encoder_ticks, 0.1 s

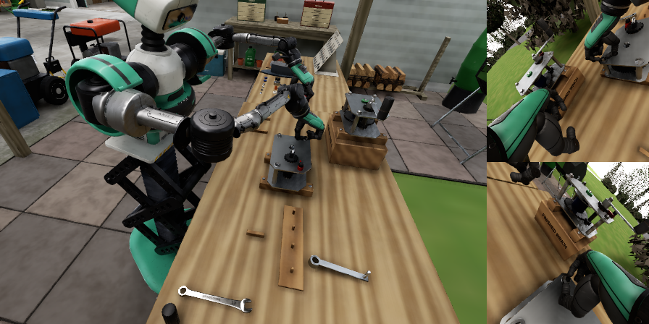R joints 92 5 -88 81 59 -64 47, 522 162 962, 0 0 -100, 82 57 0, 7, tips 18 31 107, 18 62 108, 6 44 76, -10 41 68, -21 40 61. L joints 77 97 -65 118 94 -57 1, 445 375 1023, 0 0 -100, -94 34 0, 21, tips 17 -22 107, 17 -72 108, 6 -44 74, -10 -40 66, -22 -39 59. Torso joints 256. Base. Camera 547 -632 1447, -24 74 -62, 93 35 5
3094,2108,1049,2970,2724,1319,2578,7,18,31,107,18,62,108,6,44,76,-10,41,68,-21,40,61,2930,3156,1307,3386,3121,1398,2059,21,17,-22,107,17,-72,108,6,-44,74,-10,-40,66,-22,-39,59,256,0,0,2048

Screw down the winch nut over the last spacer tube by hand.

3095,2107,1049,2969,2724,1319,2578,11,18,28,107,18,66,107,6,44,75,-10,41,67,-21,40,61,2930,3156,1307,3386,3121,1398,2059,21,17,-22,107,16,-72,108,6,-44,74,-10,-40,66,-21,-39,59,256,0,0,2048
